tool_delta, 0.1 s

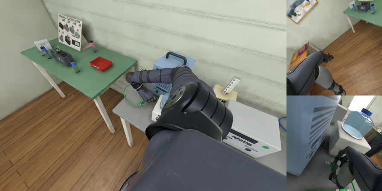R 55 653 504, 21 97 10, 74 -10 -67, 3, tips 18 33 106, 19 58 108, 6 45 63, -10 43 56, -22 42 51. L -438 266 -61, 0 100 0, 85 0 -53, 96, tips 15 12 123, 21 -106 124, 4 -106 125, -13 -107 122, -28 -104 102. Base. Head -58 50. Camera 679, 0 77 64, 100 0 0

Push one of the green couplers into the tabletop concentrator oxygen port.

R516500503501500500497t501506497i501492496m500500500r500500500l501500500 L500500500 B500500500 E501500
